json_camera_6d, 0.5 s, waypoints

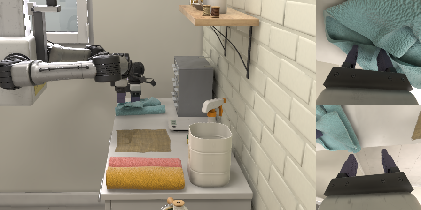R -167 -39 2020, -2 90 45, 3 45 -89, 63. L -118 -15 2280, -1 95 30, 16 30 -94, 51. Base. Camera 1481, 1 -96 -29
{"right": {"position": [-0.167, -0.039, 2.020], "rotation": [0.999, 0.005, 0.039, 0.033, 0.446, -0.894], "gripper": 0.063}, "left": {"position": [-0.118, -0.015, 2.280], "rotation": [0.987, -0.033, 0.156, 0.159, 0.295, -0.942], "gripper": 0.051}, "base": [0.000, 0.000, 0.000]}

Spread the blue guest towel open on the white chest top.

{"right": {"position": [-0.162, -0.046, 2.065], "rotation": [0.999, -0.002, 0.037, 0.034, 0.450, -0.893], "gripper": 0.066}, "left": {"position": [-0.119, -0.016, 2.285], "rotation": [0.987, -0.034, 0.155, 0.159, 0.254, -0.954], "gripper": 0.039}, "base": [0.000, 0.000, 0.000]}
